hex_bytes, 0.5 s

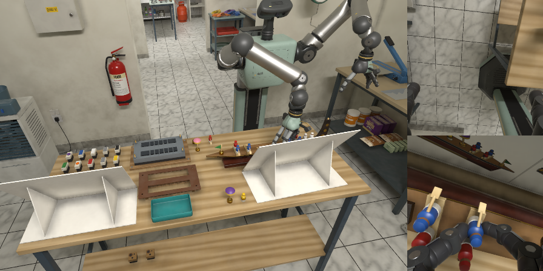R 387 758 995, -3 100 -2, -82 -4 -57, 11, tips 0 -15 144, 23 88 141, 0 14 146, -23 87 141. L 749 584 1201, 0 100 0, -98 0 -20, 126, tips 0 76 145, 23 -102 129, 0 -74 147, -23 -102 129. Base. Camera 850, -2 58 81, 100 3 0

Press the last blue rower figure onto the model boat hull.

7FF7F97D6800800800FFA80078083D8007C28248008C586C80080E7F2800800800800800800000800800800800800800800800800800800800800800800
